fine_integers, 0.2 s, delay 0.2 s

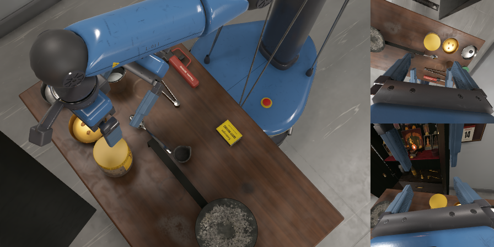R 702 136 243, 90 28 -34, 29 -96 0, 94. L 750 150 279, 0 0 -100, 14 -99 0, 94. Camera 797 456 985, -23 -26 -94, -77 63 1
70181,13593,24271,-24112,-3612,-16922,9400,74950,14974,27907,31328,2276,27,9400

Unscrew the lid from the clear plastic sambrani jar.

70089,13578,20546,-24119,-3616,-16919,9400,74976,14969,24160,31325,2275,47,9400
